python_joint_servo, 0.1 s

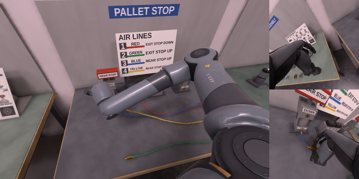R joints 79 58 -94 121 56 -89 142, 538 -137 112, 1 13 -99, 58 -81 -10, 4, tips 17 31 107, 25 57 109, 6 45 64, -14 43 56. L joints 44 141 -48 144 97 -32 39, 439 373 288, 0 0 -100, -100 -1 0, 38, tips 17 -9 123, 27 -84 125, 6 -44 75, -13 -40 67. Torso joints 708. Base. Head -28 42. Camera 124 -39 620, 66 -35 -67, -47 -88 0
right.servo_j([1.378, 1.011, -1.633, 2.113, 0.970, -1.556, 2.477])
right.gripper.move(0.004)
right.move_thumb(0.017, 0.031, 0.107)
right.move_index(0.025, 0.057, 0.109)
right.move_middle(0.006, 0.045, 0.064)
right.move_ring(-0.014, 0.043, 0.056)
left.servo_j([0.760, 2.455, -0.838, 2.515, 1.695, -0.553, 0.672])
left.gripper.move(0.038)
left.move_thumb(0.017, -0.009, 0.123)
left.move_index(0.027, -0.084, 0.125)
left.move_middle(0.006, -0.044, 0.075)
left.move_ring(-0.013, -0.040, 0.067)
torso.move(0.708)
base.move(0.000, 0.000, 0.000)
head.move(-0.489, 0.732)

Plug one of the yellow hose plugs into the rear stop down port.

right.servo_j([1.399, 0.977, -1.610, 2.036, 1.053, -1.592, 2.522])
right.gripper.move(0.000)
right.move_thumb(0.019, 0.039, 0.103)
right.move_index(0.025, 0.052, 0.107)
left.servo_j([0.757, 2.455, -0.839, 2.516, 1.691, -0.551, 0.675])
left.move_ring(-0.013, -0.040, 0.066)
torso.move(0.709)
head.move(-0.487, 0.733)
